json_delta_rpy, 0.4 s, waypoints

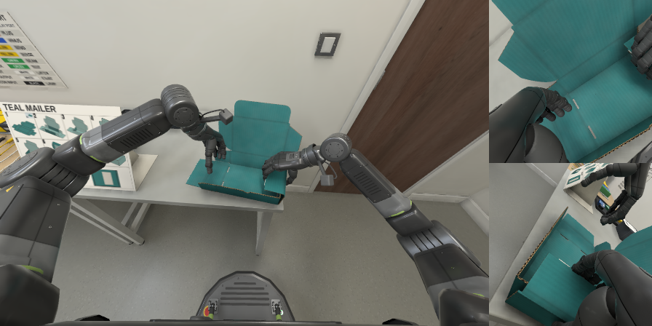R 436 -111 908, 6 14 -99, 22 96 15, 58, tips 15 11 125, 21 85 125, 5 82 125, -13 87 121, -27 87 108. L 452 97 982, -34 -5 -94, -91 26 32, 84, tips 15 3 124, 21 -97 125, 4 -97 125, -13 -97 122, -28 -97 106. Base. Camera 91 1 1383, 67 1 -75, 1 -100 0

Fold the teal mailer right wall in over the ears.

{"right": {"position": {"x": -1.0, "y": -1.7, "z": -5.7}, "rotation": {"roll": -0.3, "pitch": 1.2, "yaw": -0.1}, "grip": 0.45, "thumb": {"thumb_x": 0.0, "thumb_y": 15.9, "thumb_z": -1.7}, "index": {"index_x": -1.0, "index_y": -12.0, "index_z": -1.0}, "middle": {"middle_x": 0.0, "middle_y": -0.9, "middle_z": -0.1}, "ring": {"ring_x": 1.0, "ring_y": -4.0, "ring_z": 0.0}, "little": {"little_x": 0.0, "little_y": -6.0, "little_z": 1.0}}, "left": {"position": {"x": 50.2, "y": 37.2, "z": 22.1}, "rotation": {"roll": -3.9, "pitch": 2.0, "yaw": 0.1}, "thumb": {"thumb_x": 0.1, "thumb_y": 0.3, "thumb_z": 0.0}, "index": {"index_x": 0.0, "index_y": -0.7, "index_z": 0.1}, "middle": {"middle_x": 0.0, "middle_y": -0.5, "middle_z": 0.0}, "ring": {"ring_x": 0.0, "ring_y": -0.2, "ring_z": 0.0}, "little": {"little_x": 0.0, "little_y": -0.8, "little_z": -0.1}}, "base": {"forward": -0.1, "left": 0.0, "turn_left": 0.0}}
